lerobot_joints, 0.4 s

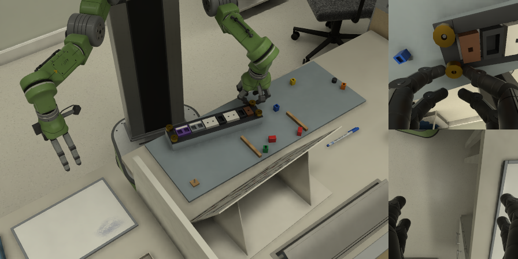R joints 35 -25 85 43 134 128 84, 407 -428 92, 0 0 -100, 97 25 0, 126, tips 18 -74 147, 18 74 147, -18 74 147, -18 -74 147. L joints 0 -28 87 38 53 -145 131, 409 218 70, -26 7 -96, -26 -97 0, 21, tips 19 19 146, 18 -18 146, -18 -15 146, -18 15 146. Torso joints 683. Base. Camera 1370 -361 1129, -63 24 -74, 37 93 -2
{"right_j1.pos": 35.3, "right_j2.pos": -25.1, "right_j3.pos": 85.0, "right_j4.pos": 42.6, "right_j5.pos": 134.3, "right_j6.pos": 128.2, "right_j7.pos": 84.1, "right_grip.pos": 100, "right_thumb_x.pos": 18.4, "right_thumb_y.pos": -73.8, "right_thumb_z.pos": 146.7, "right_index_x.pos": 18.4, "right_index_y.pos": 73.7, "right_index_z.pos": 146.7, "right_middle_x.pos": -18.4, "right_middle_y.pos": 73.7, "right_middle_z.pos": 146.7, "right_ring_x.pos": -18.4, "right_ring_y.pos": -73.7, "right_ring_z.pos": 146.7, "left_j1.pos": 0.5, "left_j2.pos": -27.9, "left_j3.pos": 86.7, "left_j4.pos": 37.7, "left_j5.pos": 53.0, "left_j6.pos": -144.7, "left_j7.pos": 131.2, "left_grip.pos": 16, "left_thumb_x.pos": 18.6, "left_thumb_y.pos": 18.9, "left_thumb_z.pos": 146.2, "left_index_x.pos": 18.4, "left_index_y.pos": -17.8, "left_index_z.pos": 146.2, "left_middle_x.pos": -18.4, "left_middle_y.pos": -14.8, "left_middle_z.pos": 145.7, "left_ring_x.pos": -18.4, "left_ring_y.pos": 14.9, "left_ring_z.pos": 145.7, "t1.pos": 682.5, "forward.pos": 0.0, "left.pos": 0.0, "turn_left.pos": 0.0}

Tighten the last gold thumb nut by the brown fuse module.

{"right_j1.pos": 35.3, "right_j2.pos": -25.1, "right_j3.pos": 85.0, "right_j4.pos": 42.6, "right_j5.pos": 134.2, "right_j6.pos": 128.3, "right_j7.pos": 84.0, "right_grip.pos": 100, "right_thumb_x.pos": 18.4, "right_thumb_y.pos": -73.8, "right_thumb_z.pos": 146.7, "right_index_x.pos": 18.4, "right_index_y.pos": 73.6, "right_index_z.pos": 146.7, "right_middle_x.pos": -18.4, "right_middle_y.pos": 73.6, "right_middle_z.pos": 146.7, "right_ring_x.pos": -18.4, "right_ring_y.pos": -73.6, "right_ring_z.pos": 146.7, "left_j1.pos": -3.4, "left_j2.pos": -28.6, "left_j3.pos": 77.2, "left_j4.pos": 53.1, "left_j5.pos": 46.0, "left_j6.pos": -145.5, "left_j7.pos": 97.0, "left_grip.pos": 2, "left_thumb_x.pos": 18.6, "left_thumb_y.pos": 3.9, "left_thumb_z.pos": 140.8, "left_index_x.pos": 18.4, "left_index_y.pos": 1.4, "left_index_z.pos": 138.3, "left_middle_x.pos": -18.4, "left_middle_y.pos": 2.1, "left_middle_z.pos": 138.7, "left_ring_x.pos": -18.4, "left_ring_y.pos": -2.0, "left_ring_z.pos": 138.7, "t1.pos": 682.1, "forward.pos": 0.0, "left.pos": 0.0, "turn_left.pos": 0.0}
